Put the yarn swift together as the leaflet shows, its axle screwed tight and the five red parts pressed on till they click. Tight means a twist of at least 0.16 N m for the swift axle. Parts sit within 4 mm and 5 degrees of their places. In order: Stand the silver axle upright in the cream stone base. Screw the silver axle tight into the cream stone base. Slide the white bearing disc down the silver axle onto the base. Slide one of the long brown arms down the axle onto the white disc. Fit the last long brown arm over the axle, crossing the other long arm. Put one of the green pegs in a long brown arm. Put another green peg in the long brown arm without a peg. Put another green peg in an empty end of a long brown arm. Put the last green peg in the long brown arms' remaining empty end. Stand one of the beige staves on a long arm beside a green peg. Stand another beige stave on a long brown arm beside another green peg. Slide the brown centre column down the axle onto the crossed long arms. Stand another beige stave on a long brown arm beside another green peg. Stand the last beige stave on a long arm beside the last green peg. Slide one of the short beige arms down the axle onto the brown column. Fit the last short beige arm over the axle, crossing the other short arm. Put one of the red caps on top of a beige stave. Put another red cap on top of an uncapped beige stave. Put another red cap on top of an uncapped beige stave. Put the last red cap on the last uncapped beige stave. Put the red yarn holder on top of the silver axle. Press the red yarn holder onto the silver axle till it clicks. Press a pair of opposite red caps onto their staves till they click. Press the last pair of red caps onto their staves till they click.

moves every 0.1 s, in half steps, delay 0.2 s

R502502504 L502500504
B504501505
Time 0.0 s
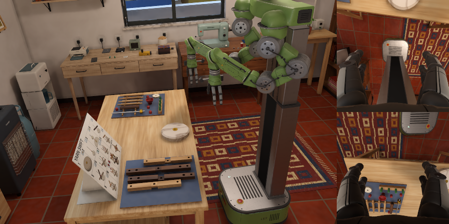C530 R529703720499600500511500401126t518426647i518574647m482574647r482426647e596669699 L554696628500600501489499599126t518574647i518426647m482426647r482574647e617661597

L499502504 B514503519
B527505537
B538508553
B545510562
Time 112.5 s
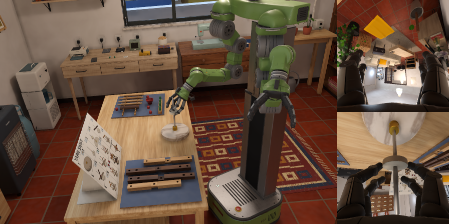C530 R491717631436572475536499407051t519471647i518538647m482527646r482473647e595682692 L582640468470570435591500458126t518574647i518426647m482426647r482574647e607664547

R501554506
R503554507
R501552506m500499500r500501500
R503550507
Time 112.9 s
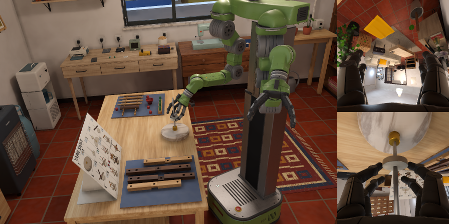C530 R491727631436572475536499407051t519472647i518539647m482527646r482473647e596683692 L582640468470570435591500458126t518574647i518426647m482426647r482574647e607664547

R503546507
R501540506
R501536506
R501522506m500501500r500499500
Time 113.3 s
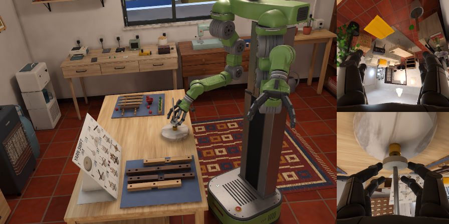C530 R491735631436572475536499407051t519472647i518539647m482527646r482474647e596684692 L582640468470570435591500458126t518574647i518426647m482426647r482574647e607664547

hold
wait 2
Rt500501500i500497500
Rt501500500i500499500
Rt500499500i500501500m500501500r500499500
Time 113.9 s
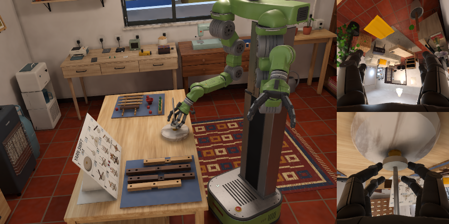C530 R491737631436572475536499407051t519471647i518539647m482527646r482473647e596685692 L582640468470570435591500458126t518574647i518426647m482426647r482574647e607664547

Rt500498500i500502500m500502500r500498500
Rt500497500i500502500m500503500r500497500
Rt500497500i500503500m500503500r500497500
Rt500491500i500508500m500511500r500489500
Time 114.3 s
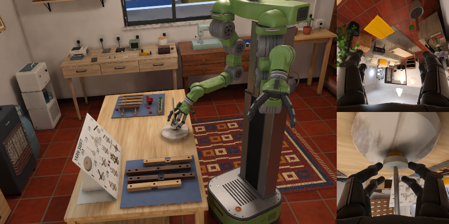C530 R491738631436573475536499407057t519469647i518541647m482529646r482471647e596685692 L582640468470570435591500458126t518574647i518426647m482426647r482574647e607664547

Rt499489500i500509500m500513500r500487500
Ri500506500
Ri500501500
Rt500498500i500498500
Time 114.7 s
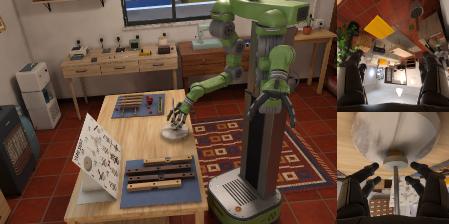C530 R491737631436572475536499407075t518459647i518549647m482541646r482459647e596685692 L582640468470570435591500458126t518574647i518426647m482426647r482574647e607664546

Ri500496499
R511498508i500495499
R529490514i500495500
R545482523i500497500
R555480530501502498500
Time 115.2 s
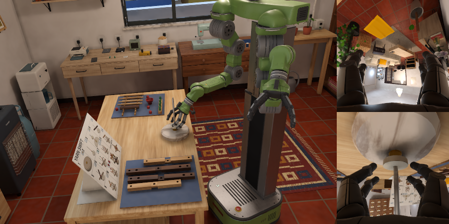C530 R492737631436573475536499407072t518457647i518545646m482543646r482458647e597684694 L582640468470570435591500458126t518574647i518426647m482426647r482574647e607664546

R548474542508510496500
R534464562519522494500
R513456581531536491500
R494452597544548487500
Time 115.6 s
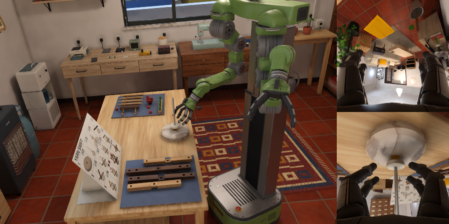C530 R503730640436575484529505405070t518457647i518543646m482543646r482457647e603679702 L583640469470570435591500458126t518574647i518426647m482426647r482574647e607664546

R476450606551556485500
R463450609553558484500
R456452609551558485500
R452452611549556486500
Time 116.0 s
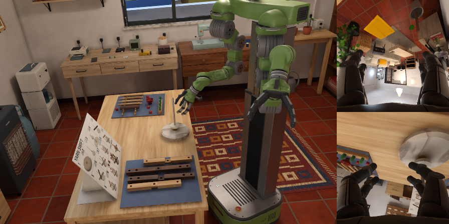C530 R501721659444579524501530405070t518457647i518543646m482543646r482457647e594680694 L582640468470570435591500458126t518574647i518426647m482426647r482574647e607664546

R447452612545550488500
R439454616539546491500
R436456617532542493500
R436454617524534498500
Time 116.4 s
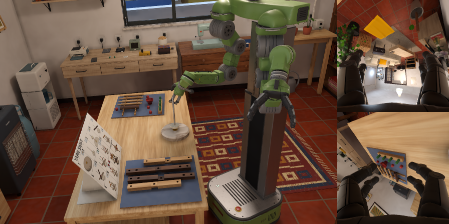C530 R491711682468569565474560424070t518457647i518543646m482543646r482457647e577681679 L582640468470570435591500458126t518574647i518426647m482426647r482574647e607664546

R435452614512526501500
R434452615501518506500
R435446614490508510500
R439438612478498516500
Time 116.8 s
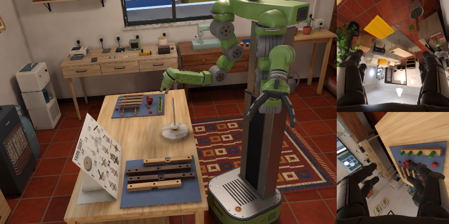C530 R478701705486560579459569440070t518457647i518543646m482543646r482457647e561680675 L582640468470570435591500458126t518574647i518426647m482426647r482574647e608664546

R450422604467488525500
R461408592459480532500
R473390579457472536500
R485378566459468537500
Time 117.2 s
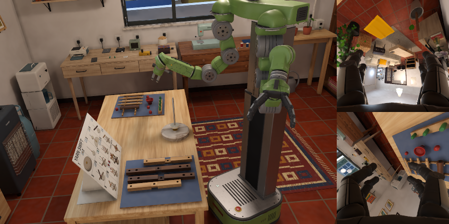C530 R467688726475571566453551428070t518457647i518543646m482543646r482457647e552676681 L582640468470570435591500458126t518574647i518426647m482426647r482574647e608664546

R496374556464468536500
R503376554470472535500
R502384556475478531500
R498396558481484523500
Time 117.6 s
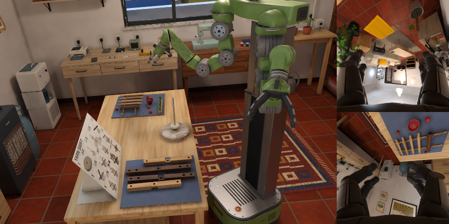C530 R463663738445575537462517409070t518457647i518543646m482543646r482457647e547669694 L583640468470570435591500458126t518574647i518426647m482426647r482574647e608664546

R495418555487488515500
R492446549
R493474534498500503500
hold
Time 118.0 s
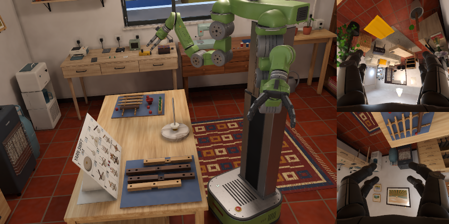C530 R462642748431570521471500404070t518457647i518543646m482543646r482457647e541659707 L582640469470570435591500458126t518574647i518426647m482426647r482574647e608664546

R501500506
hold
hold
B500502496
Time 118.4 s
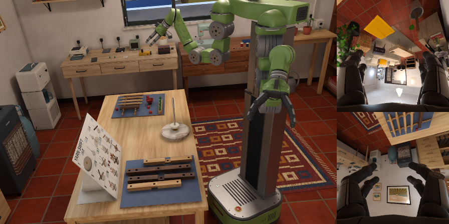C530 R461640751431569521471500404070t518457647i518543646m482543646r482457647e540658709 L582640468470570435591500458126t518574647i518426647m482426647r482574647e608664546

B500507484
B500515467
B501523452
B502529440
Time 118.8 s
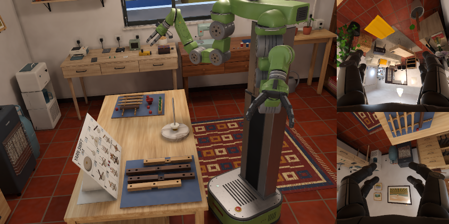C530 R467640756432569524466499406070t518457647i518543646m482543646r482457647e545658709 L576640468467569436589499454126t518574647i518426647m482426647r482574647e605664544

B502532432
B502533429
B502532432
B502528439
